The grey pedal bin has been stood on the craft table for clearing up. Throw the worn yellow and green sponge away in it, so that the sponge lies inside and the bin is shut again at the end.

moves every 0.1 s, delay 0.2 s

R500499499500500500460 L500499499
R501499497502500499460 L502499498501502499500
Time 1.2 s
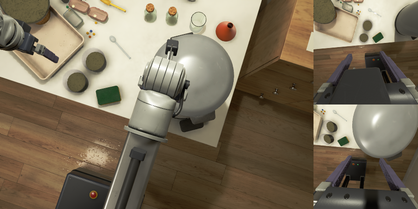C586 R504678270500600500595500469080e496615246 L423678297500600500595500469080e415615273

R502498494505501498460 L505498496502505496500
R503498489508501496460 L509498493503510494500
R505496486511502495460 L512497492504513492500
R506495484512502494460 L515496491505515491500
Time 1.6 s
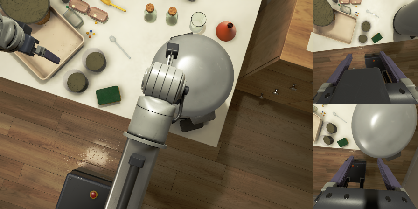C586 R505678269502600504595500468063e496615244 L425678296503600501593497464080e415615272

R507494484513502494460 L515495491505515490500
R507492485513502494460 L516495491506515490500
R507491485513502495500 L516494492506515491500
R507489484513502495500 L516493491507516491500
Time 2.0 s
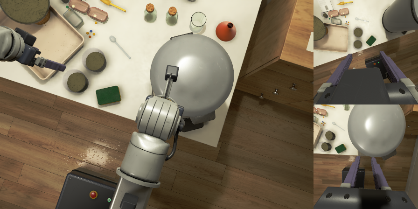C586 R507676263510597521594498465027e493615229 L431677293517598506583489446080e413615266

R507488484513502495500 L516492491508515491500
R506486484513502494500 L515491491509515491500
R506485484513502494500 L515490491509514492500
R507484484513501495500 L515490491509514492500
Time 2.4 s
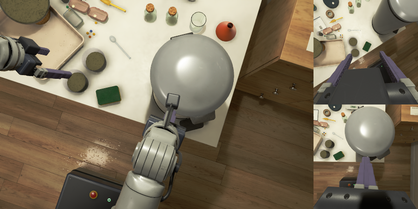C586 R510672257517591537593498462000e491615212 L437674290530595511568487428080e411615260

R507483484513501495500 L515489491509514492500
R507481484513502495500 L516488491510514492500
R506480484513502495500 L515487491511514492500
R506479484513502495500 L515486491511513492500
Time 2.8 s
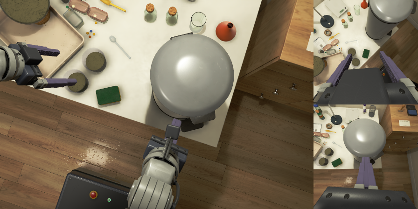C586 R513666251525581553592498460000e489615197 L444671286543589515551490414080e409615254

R506478484513501495500 L515486492512513492500
R505480486512501496500 L513487492511511494500
R505483489510501496500 L511489493509509495500
R503488493506501497500 L507492496506506496500
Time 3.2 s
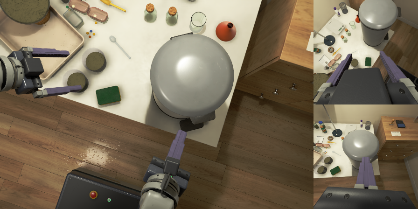C586 R516658245531569566591499458000e486615183 L450666283556581520533500406080e408615248

R501494496
R500497499501500500500 L500498500
hold
hold
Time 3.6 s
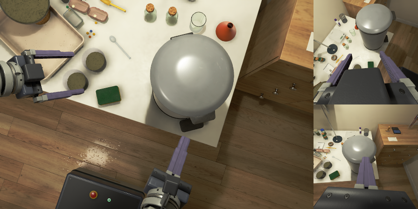C586 R517654242534563570590500457000e485615176 L452663282560577521527506404080e407615245

hold
hold
hold
R499499499 L499499499
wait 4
R500501500 L500501500
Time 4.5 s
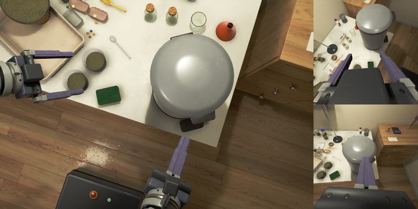C586 R517654242533563570590500457000e485615176 L452663282560577521527506404080e407615245

R500503500 L500504499
R500507500e500508500 L500508499e500508500
R499511499e500512500 L500511499e500512500
R499515499e500516500 L500515500e500516501
R500518500e500519500 L500518500e500519500
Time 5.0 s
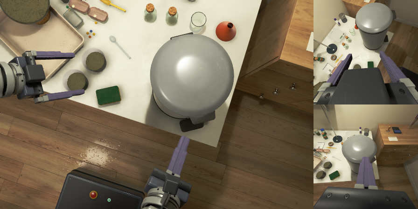C586 R517656242533563570590500457000e485616176 L452665282560577521527506404080e407616245

R500521500e500521501 L499521500e500521501
R500524500e500523501 L499524500e501523501
R499527499e500524502 L499527500e502524501
R500528499e501524502 L500529499e503524501
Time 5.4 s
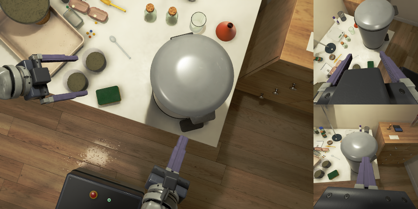C586 R517664242533563570590500457000e485624176 L452673282560577521527506404080e407624245

R500528499e501524502 L500529499e503524501
R500526500e500524501 L500527499e501524501
R499526500e500524501 L500527500e501524501
R499526500e500523501 L500527500e501523501
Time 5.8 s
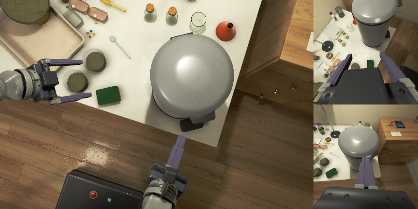C586 R517675242533564569590500457000e485634176 L452684282559578521527506404080e408634245

R500526499e500524501 L500527500e501524501
R500526500e500524500 L499526499e500524500
R500525500e500523500 L499526499e500523500
R500526500e500524500 L499527499e500524500
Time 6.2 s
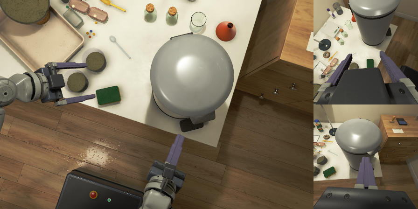C586 R517685242533564569590500457000e485644176 L452694282559578521527505404080e408644245

R500526499e500524500 L500527500e501524501
R500526499e500523500 L500527500e501523501
R499526499e500524500 L500527500e501524501
R499525500e500524500 L500526499e500524500
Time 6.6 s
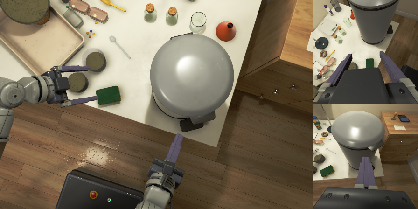C586 R517695242533564569590500457000e486654176 L452704282559578521527505404080e408654245

R500525500e500524500 L500526499e500524500
R500526500e500524501 L499527500e500524500
R500527499e500524501 L499527500e501524501
R499527499e500524501 L500528500e501524501
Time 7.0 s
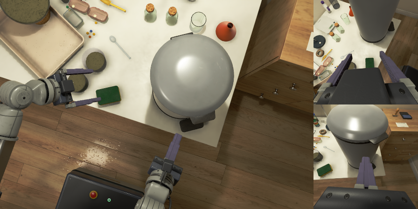C586 R517705242533564569590500457000e485664176 L452714282559578521527506404080e408664245

R500527499e500524501 L500527499e501524500
R500525500e500524500 L500526499e500524500
R500526500e500523501 L499527500e500523500
R499526500e500524501 L499527500e501524501
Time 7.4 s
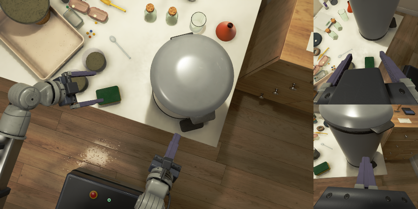C586 R517716242533565569590500457000e485674176 L452724282559578521527505404080e408674245

R500526500e500524500 L500527500e501524501
R500526499e500523500 L500527499e501523500
R500525499e500523500 L500526500e500523500
R500525499e500524500 L500526500e500524500
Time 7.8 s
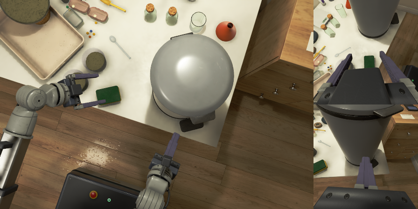C586 R517725242533564569590500457000e485684176 L452734282559578521527505404080e408684245

R500525500e500524500 L500526500e500524500
R500526500e500524501 L500527499e500524500
R499526500e500524501 L499526499e500524500
R499526500e500524501 L499527500e500524500
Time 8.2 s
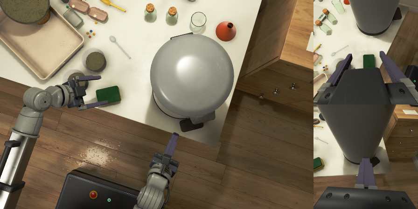C586 R517735242533564569590500457000e486694176 L452744282559578521527506404080e408694245

R500526500e500524500 L500527500e501524501
R500525499e500523500 L500526500e501523500
R500522499e499523499 L500523499e499523499
R500519499e498523497 L499520500e497523499
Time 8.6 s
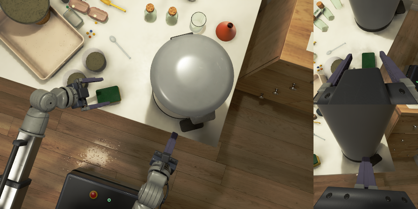C586 R517745242533564569590500457000e485704176 L452754282559578521527505404080e408704245

R500515500e499518499 L500515500e498518499
R500510500e499512500 L500510500e499512500
R499506500e500507500 L500506499e500507500
hold
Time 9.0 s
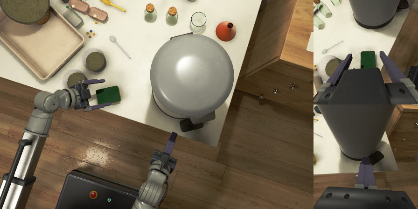C586 R517753242533563570590500457000e485713176 L452762282560577521527506404080e407713245

hold
hold
R500500499 L500500500
R500505499e500506500 L500505500e500506501
R500513500e500514500 L500513500e500514500
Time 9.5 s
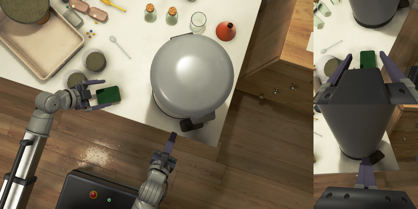C586 R517754242533563570590500457000e485715176 L452763282560577521527506404080e407715244

R500521500e500520501 L499521500e501520501
R500527500e501524502 L499528500e502524501
R500530500e501524503 L500530500e504524502
R500528500e501524502 L500528499e503524501
